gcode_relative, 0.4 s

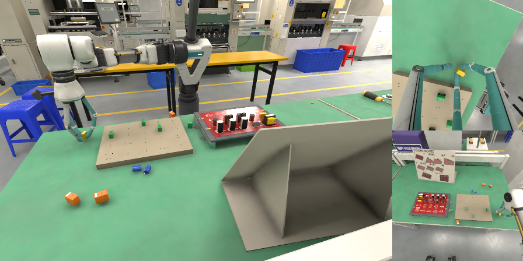R 674 -582 8, -1 -2 -100, -96 27 0, 17, tips 0 -22 199, 11 4 199, -11 4 199. Base. Camera 1366 -376 398, -81 26 -53, 30 95 0

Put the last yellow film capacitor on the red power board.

G91 G1 X22.6 Y12.3 Z24.3 A-13.0 B-6.9 C-24.4 S2.1
